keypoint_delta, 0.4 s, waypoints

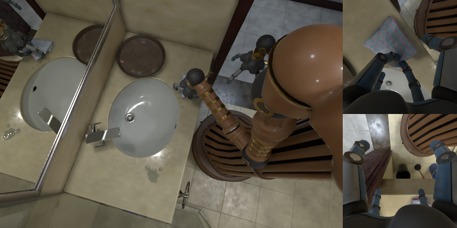R 433 1080 562, 0 100 0, -87 0 -50, 195, tips 0 -110 179, 109 0 179, 0 109 179, -109 0 179. L 121 1097 454, 4 98 17, 98 0 -21, 155, tips 0 87 179, 12 0 179, 0 -87 179, -10 -1 178. Camera 1955, 1 96 28, 100 -1 0

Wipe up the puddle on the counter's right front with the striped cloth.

R500500500500500501500500501i500500500m500500500r500500500 L495501449504498514492497498t500500500i491500495m500500500r506501497
